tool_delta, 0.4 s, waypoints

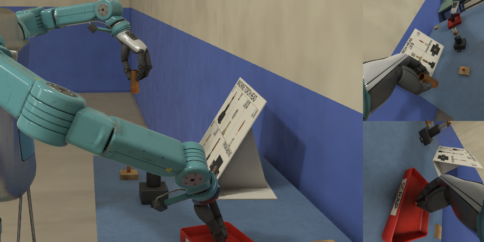R 89 511 1194, 40 91 -2, 3 0 100, 2, tips 15 39 124, 23 54 124, 6 57 125. L -138 266 1832, 0 100 1, -87 0 49, 18, tips 16 -30 124, 25 -63 125, 5 -62 124. Base. Camera 545, 0 22 98, 100 -2 0

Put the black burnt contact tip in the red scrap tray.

R500500500500500500504t500499500i500503500m500503500 L500500500500500500485t503474490i497514495m500512494
